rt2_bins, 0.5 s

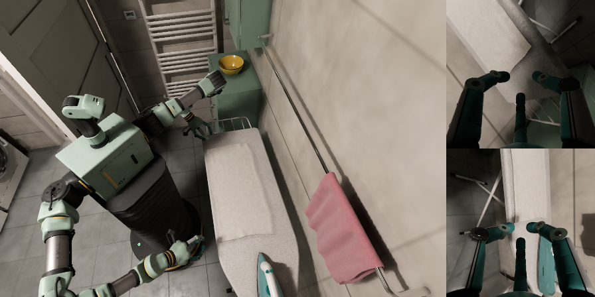R 476 -16 976, 23 78 -58, 86 12 50, 25, tips 0 -20 146, 17 10 147, -18 10 146. L 118 489 950, 64 10 -77, -67 -43 -61, 44, tips 0 31 147, 26 -15 146, -26 -15 146. Camera 746 -144 2005, -38 47 -80, 81 58 -4

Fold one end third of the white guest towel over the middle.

0 128 128 128 128 128 128 210 128 128 128 128 128 128 128 128 128 155 138 136 143 168 84 159 128 128 128 128 128 128 128 128 128
